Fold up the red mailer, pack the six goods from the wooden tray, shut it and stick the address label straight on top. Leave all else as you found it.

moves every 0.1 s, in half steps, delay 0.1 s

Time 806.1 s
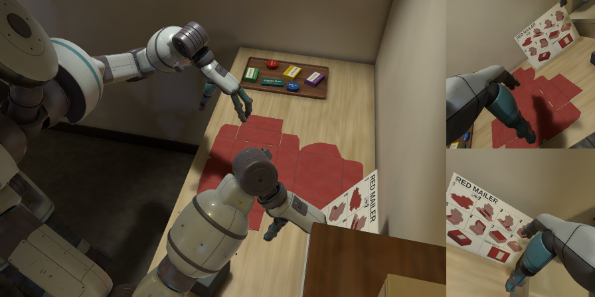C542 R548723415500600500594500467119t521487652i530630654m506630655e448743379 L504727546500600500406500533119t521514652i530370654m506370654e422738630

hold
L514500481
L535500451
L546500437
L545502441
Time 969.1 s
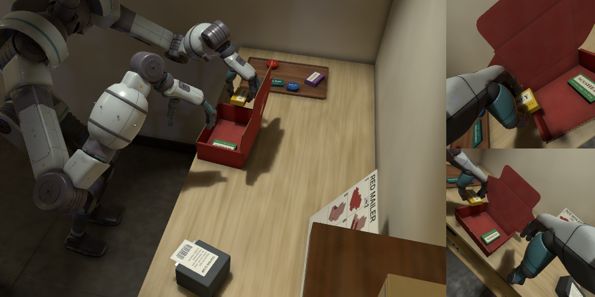C542 R477736544500600500600500503100t522498654i530618655m506619655e388749475 L520762610500600500406500535049t521480653i530410654m506410654e457768708

L471498409500496500500e521504420
L482500445e511504451
hold
hold
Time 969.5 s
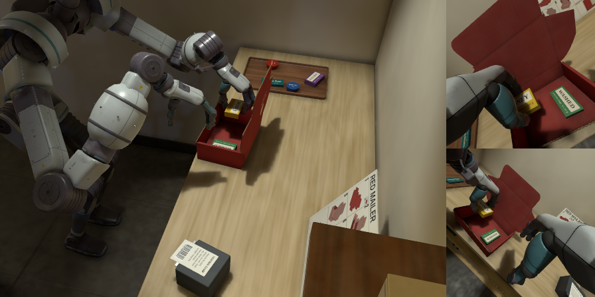C542 R477737544500600500600500503100t522498654i530618655m506619655e388749475 L516761597500600501405500533049t521480653i530410654m506410654e460769697

L500500503
hold
hold
hold
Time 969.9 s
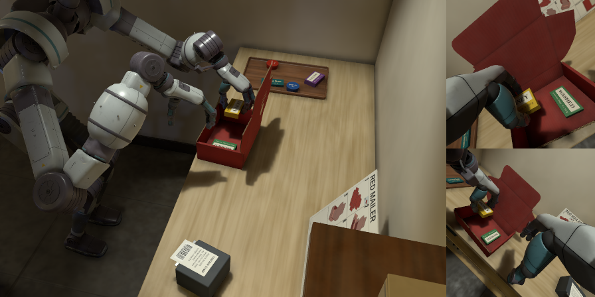C542 R477736544500600500600500503100t522498654i530618655m506619655e388749475 L516761597500600500406500533049t521480653i530410654m506410654e460769698

L500500500
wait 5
L500500500
hold
hold
hold
L500530500
L498560499
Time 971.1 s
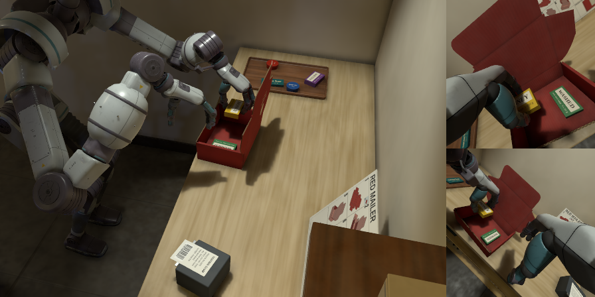C542 R477736544500600500600500503100t522498654i530618655m506619655e388749475 L516762597500600500406500533049t521480653i530410654m506410654e460769698

L497576500
L500572500
L500568500
L500562500
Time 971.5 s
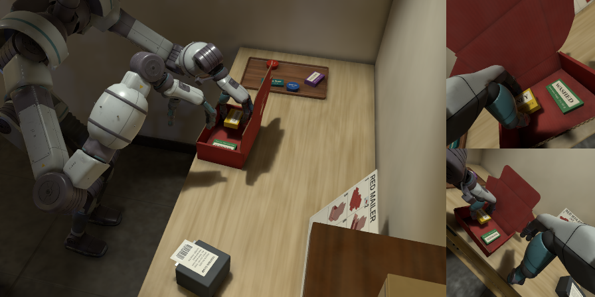C542 R477736545500600500600500503100t522498654i530618655m506619655e388749475 L516777597500600500406500533049t521480653i530410654m506410654e452776701

L500550500e483514514
L500536500e488508511
L502520501500498500500e492504506
hold
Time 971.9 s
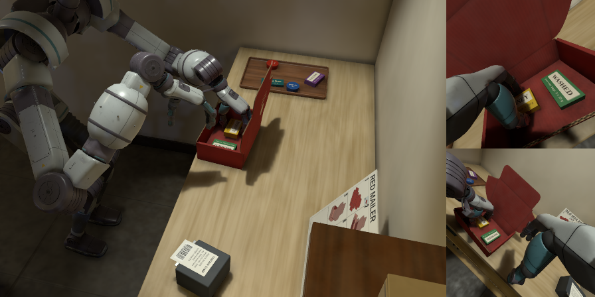C542 R477736545500600500600500503100t522498654i530618655m506619655e388749475 L516787597500600500406500533049t521480653i530410654m506410654e449778703

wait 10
Lt500492499i500505499m500503499
Lt500499500i500501500m500501500
Lt500501500i500499500m500499500
hold
Lt500500499i500499500m500499500
Lt500501500i500499500m500499500
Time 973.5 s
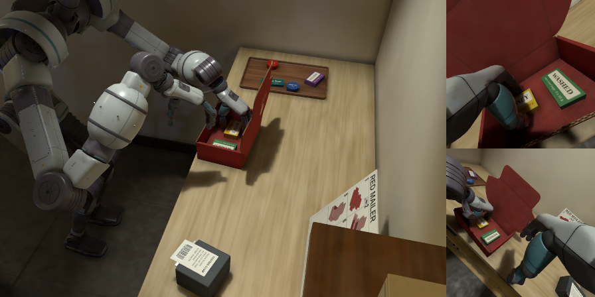C542 R477736544500600500600500503100t522498654i530618655m506619655e387749475 L516787597500600500405500532053t521482653i530409654m506409655e449778703

Lt500504500i500495500m500495500
Lt500507500i500490500m500490500
Lt500507500i500489500m500489500
Lt500503500
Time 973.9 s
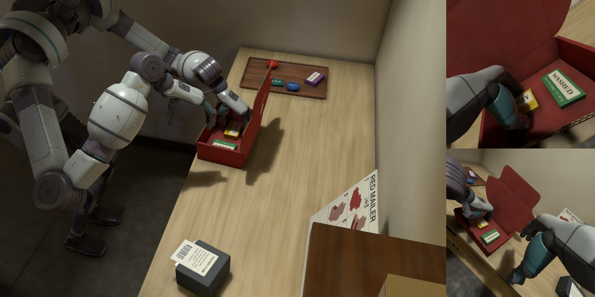C542 R477736544500600500600500503100t522498654i530618655m506619655e387749475 L516787597500600500405500532065t521487653i530402655m505402655e449778703

hold
Lt500499500
L498482499t500499500
L498444499
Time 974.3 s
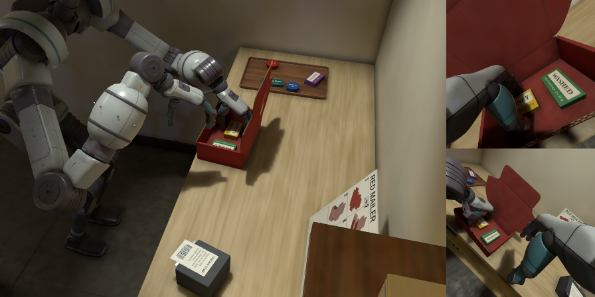C542 R477736544500600500600500503100t522498654i530618655m506619655e387749475 L516787597500600500405500532072t521489653i530397655m505397655e449778703

L500410503
L502392507500502500500
L509404529500512500500
L524434571500526500500e516458567
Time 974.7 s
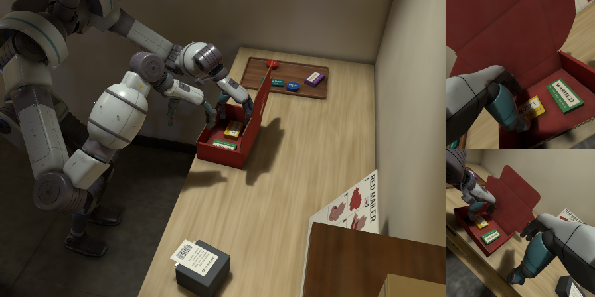C542 R477736544500600500600500503100t522498654i530618655m506619655e387749475 L516768598500600500406500534071t521488653i530397655m505397655e457771701

L536466608502540501500
L543488630500546503500
L546500633499548502500
L548502631499550502500
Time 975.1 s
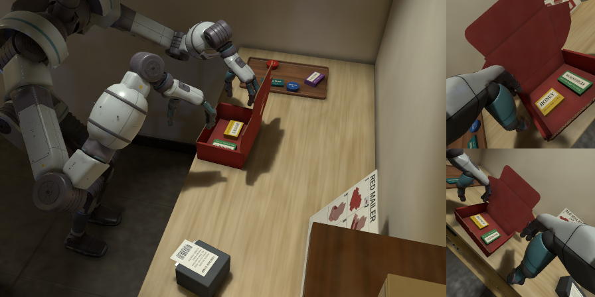C542 R477736545501600500600499503100t522498654i530618655m506619655e387749475 L524762621500600501419500559071t521488653i530397655m506397655e453763725

L553504628499552502500
L561508625499552502500
L570512621499554502500
L576512616499556502500
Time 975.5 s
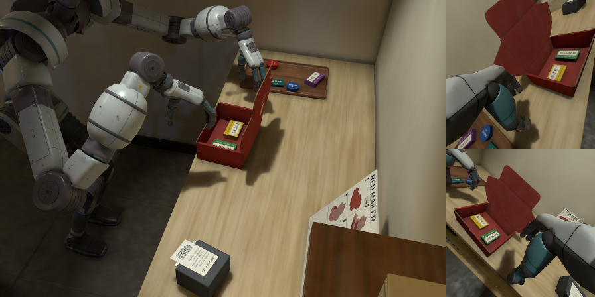C542 R477736544501600500600499503100t522498654i530618655m506619655e387749475 L535763647500600501448500585071t521488653i530397655m506397655e450755740

L580512612499558502500
L582512608500558500500
L577512601500554500500
L569512591503550500500
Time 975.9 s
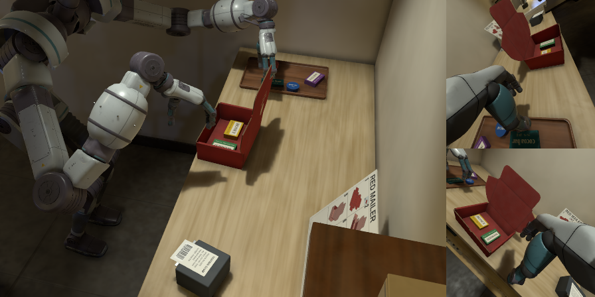C542 R477736545501600500600499503100t522498654i530618655m506619655e387749475 L550765668500600499483501599071t521488653i530397655m506397655e455748739

L552510569503538500500
L527504534503518500500
hold
hold
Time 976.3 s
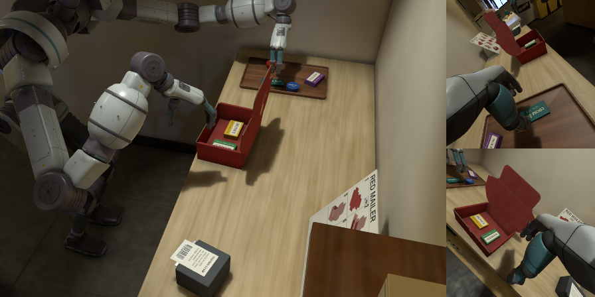C542 R477737544500600500600500503100t522498654i530618655m506619655e388749475 L561767682500600498510502599071t521488653i530397655m506397655e464740733

hold
L500500500503500500500
hold
hold
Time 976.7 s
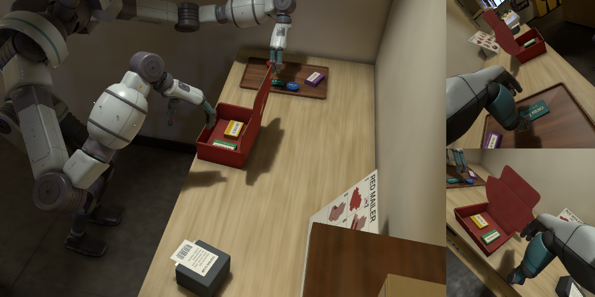C542 R477736545500600500600500503100t522498654i530618655m506619655e387749475 L560766682500600500510500600071t521488653i530397655m506397655e464740733

hold
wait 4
L500506500t500499500m500501500
L500534506t500498500i500501500
L499562510t501494500i500504500m500502500
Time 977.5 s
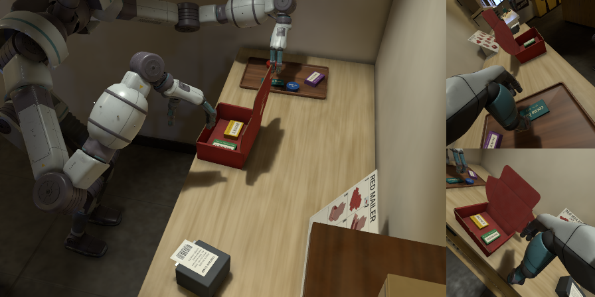C542 R477736544500600500600500503100t522498654i530618655m506619655e387749475 L560767682500600500510500600071t521488653i530397655m506397655e464740733

L498572509t500498500i500501500m500501500
L498568506t500495500i500504500m500502500
L499560502t500501500i500499500m500501500
L500552500
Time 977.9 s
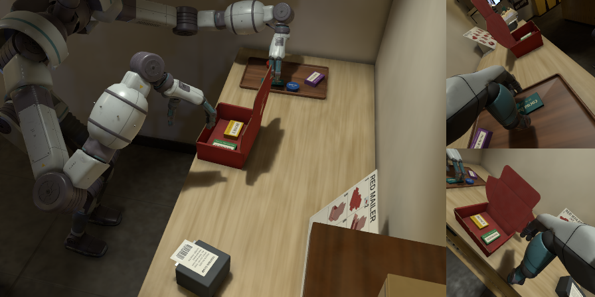C542 R477736545500600500600500503100t522498654i530618655m506619655e388749475 L560782684500600500510500600064t521484653i530400655m506398655e461746732

L500530500m500499500
hold
Lt500501500
hold
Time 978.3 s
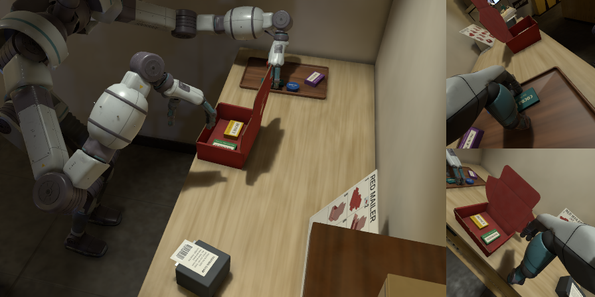C542 R477736544500600500600500503100t522498654i530618655m506619655e387749475 L560787684500600500510500600067t521485653i530398655m506398655e460748732

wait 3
Lt500499500i500501500m500501500
Lt500495500i500505500m500505500
hold
Lt500495500i500505500m500505500
Lt500496500i500505500m500505500
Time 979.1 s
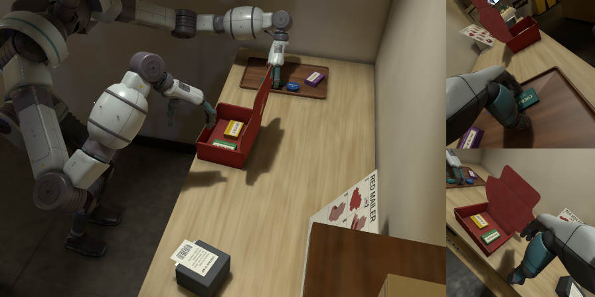C542 R477736544500600500600500503100t522498654i530618655m506619655e387749475 L560787684500600500510500600060t521482653i530402655m506402655e460748732

Lt500496500i500505500m500505500
Li500505500m500505500
Lt500496500i500505500m500505500
Lt500496500i500505500m500505500
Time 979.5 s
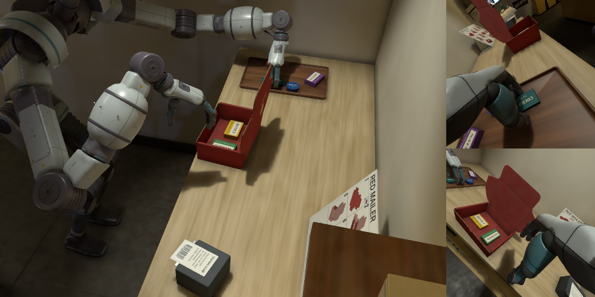C542 R477736544500600500600500503100t522498654i530618655m506619655e387749475 L560787684500600500510500600050t522478653i530408655m506408655e460748732

Lt500496500i500505500m500505500
Lt500496500i500505500m500505500
Lt500501500i500505500m500501500
Lt500496499i500502499m500501499
